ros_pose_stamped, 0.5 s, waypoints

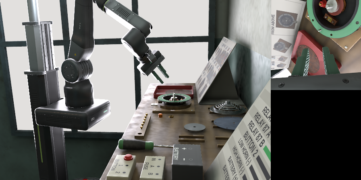R 504 -1 117, 43 46 -78, -54 -56 -63, 25. Base. Camera 893 -1253 378, -38 90 -23, 93 38 -4
pose: {position: {x: 0.5042, y: -0.0014, z: 0.1170}, orientation: {x: -0.874, y: 0.353, z: -0.121, w: 0.311}}
gripper: {position: 0.0248}
base: {forward: 0.0000, left: 0.0000, turn_left: 0.000}

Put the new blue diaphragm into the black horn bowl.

pose: {position: {x: 0.6334, y: -0.1604, z: 0.0958}, orientation: {x: -0.808, y: 0.495, z: -0.161, w: 0.275}}
base: {forward: 0.0000, left: -0.0001, turn_left: 0.000}
